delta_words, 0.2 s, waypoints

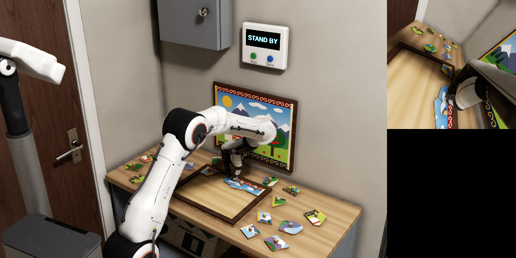R 111 911 1410, -3 100 4, -52 -5 85, 0, tips 21 52 176, 23 81 178, 9 63 92, -15 60 82, -31 59 74. Base. Camera 952, -2 45 90, 100 5 0

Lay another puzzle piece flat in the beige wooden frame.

R right 1 down 1t500502500i500498500m500500500r500500499l501500500
